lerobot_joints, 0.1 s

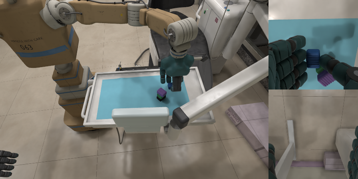R joints 52 14 61 16 -107 -82, 661 -242 724, 0 0 -100, 0 100 0, 156, tips 0 -96 181, 43 93 184, 14 93 184, -14 93 184, -43 93 184. L joints 22 84 68 -102 103 -21, 433 709 910, 1 1 -100, 100 -8 1, 25, tips 0 26 179, 43 -25 183, 14 -25 183, -14 -25 183, -43 -25 183. Torso joints 387. Camera 829 544 1450, -59 -3 -81, 9 99 -10
{"right_j1.pos": 51.6, "right_j2.pos": 14.4, "right_j3.pos": 60.9, "right_j4.pos": 16.0, "right_j5.pos": -107.1, "right_j6.pos": -81.9, "right_grip.pos": 100, "right_thumb_x.pos": 0.0, "right_thumb_y.pos": -95.8, "right_thumb_z.pos": 180.6, "right_index_x.pos": 42.7, "right_index_y.pos": 92.9, "right_index_z.pos": 183.7, "right_middle_x.pos": 14.2, "right_middle_y.pos": 92.9, "right_middle_z.pos": 183.7, "right_ring_x.pos": -14.2, "right_ring_y.pos": 92.9, "right_ring_z.pos": 183.7, "right_little_x.pos": -42.7, "right_little_y.pos": 92.9, "right_little_z.pos": 183.7, "left_j1.pos": 22.1, "left_j2.pos": 83.9, "left_j3.pos": 68.1, "left_j4.pos": -101.9, "left_j5.pos": 103.0, "left_j6.pos": -20.8, "left_grip.pos": 16, "left_thumb_x.pos": 0.0, "left_thumb_y.pos": 25.6, "left_thumb_z.pos": 179.2, "left_index_x.pos": 42.7, "left_index_y.pos": -24.9, "left_index_z.pos": 183.3, "left_middle_x.pos": 14.2, "left_middle_y.pos": -24.9, "left_middle_z.pos": 183.3, "left_ring_x.pos": -14.2, "left_ring_y.pos": -24.9, "left_ring_z.pos": 183.3, "left_little_x.pos": -42.7, "left_little_y.pos": -24.9, "left_little_z.pos": 183.2, "t1.pos": 386.7}

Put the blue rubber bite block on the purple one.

{"right_j1.pos": 51.6, "right_j2.pos": 14.4, "right_j3.pos": 61.0, "right_j4.pos": 16.0, "right_j5.pos": -107.1, "right_j6.pos": -81.9, "right_grip.pos": 100, "right_thumb_x.pos": 0.0, "right_thumb_y.pos": -95.8, "right_thumb_z.pos": 180.6, "right_index_x.pos": 42.7, "right_index_y.pos": 92.8, "right_index_z.pos": 183.7, "right_middle_x.pos": 14.2, "right_middle_y.pos": 92.8, "right_middle_z.pos": 183.7, "right_ring_x.pos": -14.2, "right_ring_y.pos": 92.8, "right_ring_z.pos": 183.7, "right_little_x.pos": -42.7, "right_little_y.pos": 92.8, "right_little_z.pos": 183.7, "left_j1.pos": 23.8, "left_j2.pos": 84.4, "left_j3.pos": 68.8, "left_j4.pos": -101.6, "left_j5.pos": 105.0, "left_j6.pos": -28.7, "left_grip.pos": 7, "left_thumb_x.pos": 0.0, "left_thumb_y.pos": 14.9, "left_thumb_z.pos": 176.8, "left_index_x.pos": 42.7, "left_index_y.pos": -19.6, "left_index_z.pos": 182.2, "left_middle_x.pos": 14.2, "left_middle_y.pos": -19.6, "left_middle_z.pos": 182.2, "left_ring_x.pos": -14.2, "left_ring_y.pos": -19.6, "left_ring_z.pos": 182.2, "left_little_x.pos": -42.7, "left_little_y.pos": -19.6, "left_little_z.pos": 182.2, "t1.pos": 386.7}
